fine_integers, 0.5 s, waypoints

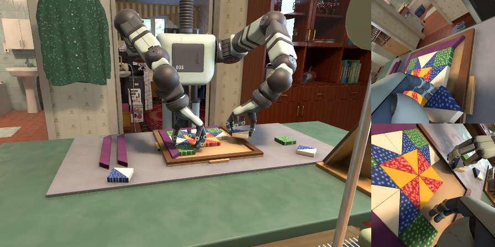R 568 -70 44, 2 -19 -98, -9 98 -20, 60, tips 13 3 105, 20 76 105, 5 76 105, -8 34 55. L 509 123 52, 0 -1 -100, 50 87 -1, 45, tips 13 -11 104, 20 -68 105, 5 -69 105, -8 -36 47. Base. Camera 1229 -171 297, -95 14 -28, 14 99 1
56825,-6963,4408,-1485,31083,-3075,5955,1263,336,10455,1969,7551,10527,507,7551,10519,-845,3381,5508,50874,12286,5213,-8116,-30326,115,4492,1263,-1101,10434,1956,-6839,10545,509,-6866,10499,-819,-3552,4662,0,0,0

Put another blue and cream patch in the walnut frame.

60651,-12420,5360,6986,30597,-9,5951,1283,304,10461,1971,7566,10528,515,7553,10519,-843,3381,5518,53414,6793,5212,-3569,-31189,57,3001,1361,-2865,10134,1878,-5878,10450,494,-5995,10317,-816,-3558,4650,-3,-4,-1
